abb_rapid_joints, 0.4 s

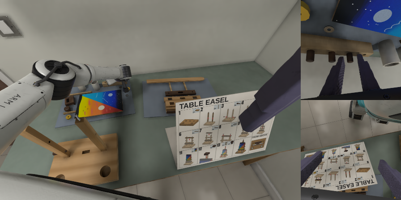R joints 116 42 -61 121 -45 115 -85, 252 -171 1222, 0 0 -100, 0 100 0, 128. L joints 78 15 -122 41 -128 61 -72, 712 374 837, 47 61 -64, -79 61 0, 29. Torso joints 399. Base. Head 10 50. Camera 146 13 1364, 63 11 -77, 17 -99 0
T_ROB_R: MoveAbsJ [116.3,42.3,-60.6,121.2,-44.6,115.3,-84.9], vmax, fine, tool0;
T_ROB_R: g_MoveTo 128.0;
T_ROB_L: MoveAbsJ [78.3,14.7,-122.4,40.9,-128.3,61.0,-72.2], vmax, fine, tool0;
T_ROB_L: g_MoveTo 28.7;
Set_torso [399.3];
Set_base [0.0,0.0,0.0];
Set_head [9.9,49.9];

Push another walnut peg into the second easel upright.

T_ROB_L: MoveAbsJ [78.3,14.6,-122.4,40.7,-128.3,60.9,-72.2], vmax, fine, tool0;
T_ROB_L: g_MoveTo 0.0;
